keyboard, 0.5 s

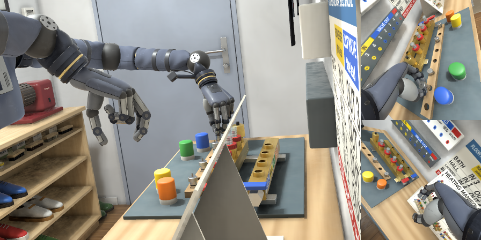R -136 185 795, 1 100 0, 100 -1 8, 46, tips 15 16 124, 24 77 125, 6 77 125, -10 40 66, -21 39 59. L 68 323 1303, 0 100 0, -40 0 92, 14, tips 15 -31 124, 24 -60 125, 7 -60 125, -10 -41 57, -22 -41 52. Base. Camera 399, -3 21 98, 99 14 0

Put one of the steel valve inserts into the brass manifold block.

R> x1 L> d26 r78 s40 q13 x14 thumb 0 -1 1 middle -1 1 -1 ring -1 -1 -1 little 0 -1 -1
